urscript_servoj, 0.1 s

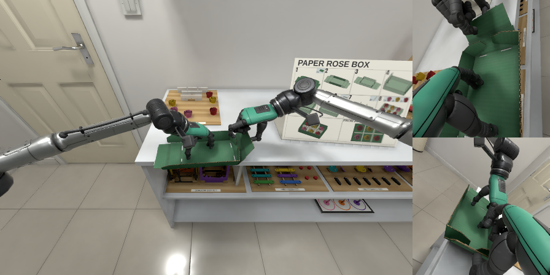R joints 94 48 -82 81 132 -66 -71, 568 -117 850, -1 27 -96, -3 96 27, 33, tips 14 14 110, 15 80 110, 6 44 74, -10 40 66, -22 39 59. L joints 90 40 -82 100 71 -53 8, 569 27 796, 4 2 -100, -60 80 -1, 78, tips 15 0 125, 23 -94 125, 6 -93 125, -10 -40 66, -22 -39 59. Torso joints 148. Base. Head 0 27. Camera 202 0 1191, 74 0 -67, 0 -100 0
servoj([1.6414, 0.8413, -1.4264, 1.4137, 2.2979, -1.1496, -1.2414]) # right
rq_move(167) # right
set_thumb([0.014, 0.014, 0.110]) # right
set_index([0.015, 0.080, 0.110]) # right
set_middle([0.006, 0.044, 0.074]) # right
set_ring([-0.010, 0.040, 0.066]) # right
set_little([-0.022, 0.039, 0.059]) # right
servoj([1.5708, 0.6900, -1.4389, 1.7411, 1.2444, -0.9248, 0.1398]) # left
rq_move(47) # left
set_thumb([0.015, 0.000, 0.125]) # left
set_index([0.023, -0.094, 0.125]) # left
set_middle([0.006, -0.093, 0.125]) # left
set_ring([-0.010, -0.040, 0.066]) # left
set_little([-0.022, -0.039, 0.059]) # left
set_torso([0.148])
set_base([0.000, 0.000, 0.0000])
set_head([0.0050, 0.4793])

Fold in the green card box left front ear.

servoj([1.6681, 0.8530, -1.4138, 1.3823, 2.2884, -1.2126, -1.2371]) # right
set_thumb([0.015, 0.014, 0.109]) # right
set_ring([-0.010, 0.040, 0.067]) # right
set_little([-0.021, 0.039, 0.059]) # right
servoj([1.5556, 0.6954, -1.4436, 1.7404, 1.2362, -0.9023, 0.1339]) # left
rq_move(52) # left
set_thumb([0.017, -0.002, 0.125]) # left
set_index([0.023, -0.093, 0.125]) # left
set_little([-0.021, -0.039, 0.060]) # left
set_base([0.000, 0.000, -0.0002])
set_head([0.0035, 0.4769])
